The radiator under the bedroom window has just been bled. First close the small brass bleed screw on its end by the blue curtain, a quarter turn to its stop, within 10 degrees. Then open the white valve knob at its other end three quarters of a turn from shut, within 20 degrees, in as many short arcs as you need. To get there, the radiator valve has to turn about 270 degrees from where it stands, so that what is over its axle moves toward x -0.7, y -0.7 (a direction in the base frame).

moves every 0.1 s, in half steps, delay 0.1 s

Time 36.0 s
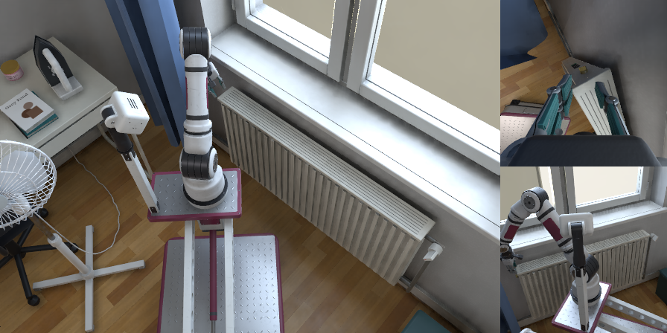C556 R443864596524595518589471535040e443743531

R574482422496528512500
R581486421496528512500
R583490422496528512500
R577490423496526512500
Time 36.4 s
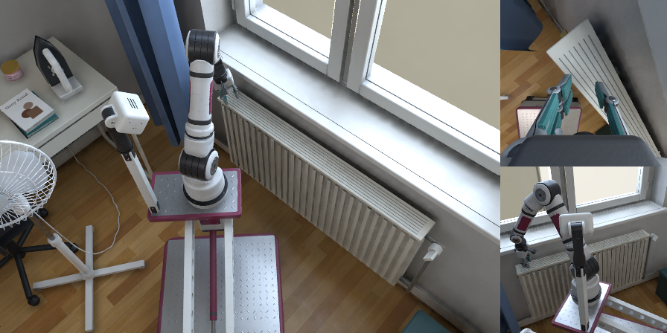C556 R459861580518598511597480516040e451736518

R576488422496526512500
R576488421499526511500
R577488419501526512500
R576490421502526510500
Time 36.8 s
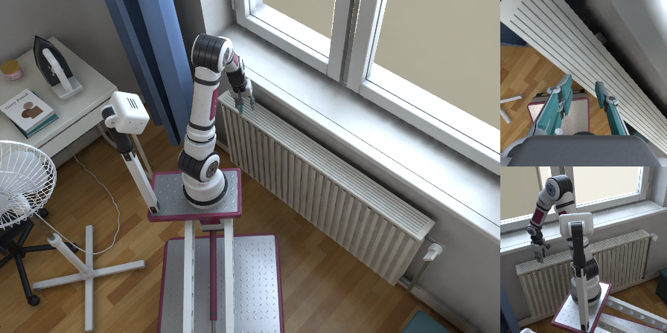C556 R476859563511599507599489497040e458732507

R577490419504524509500
R576492418507522508500
R578494414509524509500
R574496417511524508500
